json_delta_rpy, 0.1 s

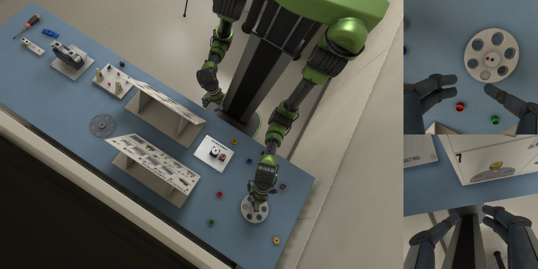R 286 -101 91, 0 0 -100, -9 -100 0, 41, tips 0 -29 146, 12 29 146, -12 29 146. L 580 312 87, 0 -1 -100, 81 58 0, 42, tips 0 30 130, 12 -29 130, -12 -29 130. Base. Camera 904 68 1328, -34 -10 -93, -54 84 11

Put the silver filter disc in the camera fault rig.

{"left": {"position": {"x": 4.5, "y": 12.2, "z": -4.0}, "rotation": {"roll": -0.2, "pitch": 0.2, "yaw": 1.1}, "grip": 0.30, "index": {"index_x": 0.0, "index_y": -1.0, "index_z": 0.4}}}
